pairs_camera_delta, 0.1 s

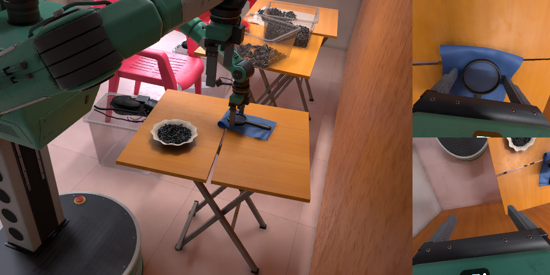R 32 -158 865, -6 81 58, 36 -53 77, 110. L 127 -85 1522, -6 81 58, 43 -51 75, 98. Camera 1453, 6 -81 -58

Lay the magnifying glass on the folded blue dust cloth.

R: position x=+0 y=+0 z=+0 | L: position x=+0 y=-5 z=-3
